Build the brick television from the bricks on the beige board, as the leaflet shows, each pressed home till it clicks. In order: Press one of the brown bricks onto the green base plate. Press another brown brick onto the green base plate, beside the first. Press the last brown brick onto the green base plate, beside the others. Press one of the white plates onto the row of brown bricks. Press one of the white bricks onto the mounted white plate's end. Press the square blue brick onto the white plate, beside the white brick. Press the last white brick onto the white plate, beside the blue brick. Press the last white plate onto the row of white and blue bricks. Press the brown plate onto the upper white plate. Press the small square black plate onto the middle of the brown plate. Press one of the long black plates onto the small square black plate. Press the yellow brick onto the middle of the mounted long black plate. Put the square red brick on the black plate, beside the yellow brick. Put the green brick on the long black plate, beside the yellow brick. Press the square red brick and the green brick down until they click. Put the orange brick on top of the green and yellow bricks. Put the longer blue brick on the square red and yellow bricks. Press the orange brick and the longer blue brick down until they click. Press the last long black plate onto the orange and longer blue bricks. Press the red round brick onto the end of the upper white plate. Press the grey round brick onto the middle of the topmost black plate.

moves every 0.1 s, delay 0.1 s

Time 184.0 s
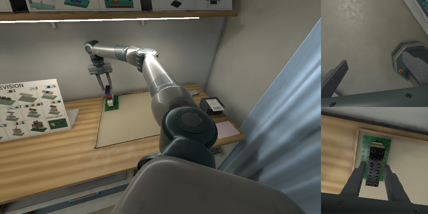C541 R406613424499600500596501529042e484550390 L358541145500600500530500595128e415513095 E428541

R505489498e502492500
R512481496
R532481490
R553487483500500500495
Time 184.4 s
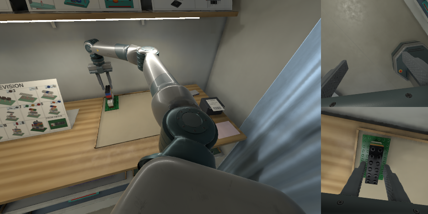C541 R408609424499600500596501529042e489547391 L358541145500600500530500595128e415513095 E428541

R569498479
R574504477
R575510477
R573513476499500499497
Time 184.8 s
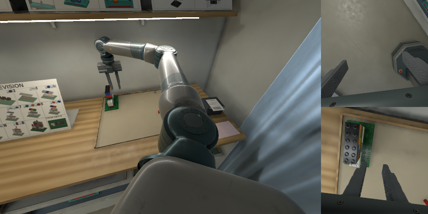C541 R430609417499600501596501529037e516550394 L358541145500600500530500595128e415512095 E428541

R573515476
R573517476
R573518477
R572520477499500499496
